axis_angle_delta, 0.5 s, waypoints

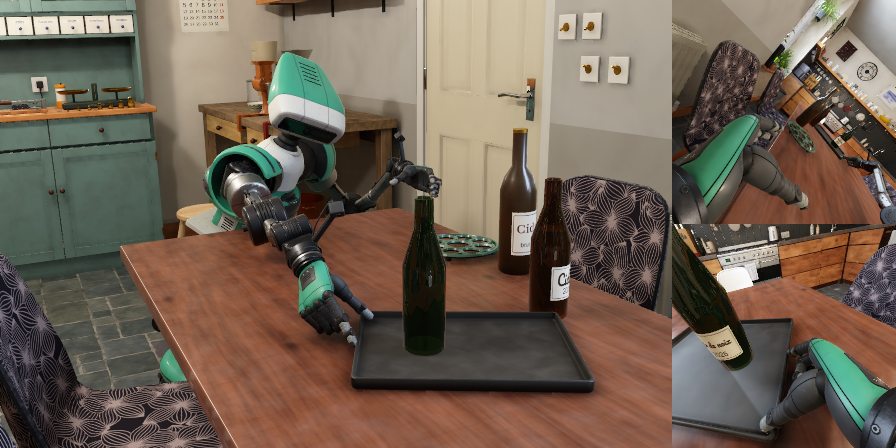R 676 -800 769, 69 8 -72, 12 -99 0, 72, tips 15 -11 123, 15 108 123, 6 43 74, -10 40 66, -21 39 59. L 541 51 842, -3 -99 -13, -100 3 -3, 96, tips 15 12 123, 21 -106 124, 4 -106 125, -13 -107 122, -28 -104 102. Camera 1049 -1852 1238, -35 90 -25, 93 36 -3

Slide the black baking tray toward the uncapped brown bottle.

right position: 0.9 2.5 -0.9; rotation: 0.02 0.05 1.00 9.8; gripper: 6.9; thumb: -1.8 -0.4 -0.5; index: 0.6 -1.0 0.3; middle: 0.0 0.0 0.0; ring: 0.0 0.0 0.0; little: 0.0 0.0 -0.1
left position: 0.1 0.0 -0.1; rotation: 0.24 0.96 0.11 0.1
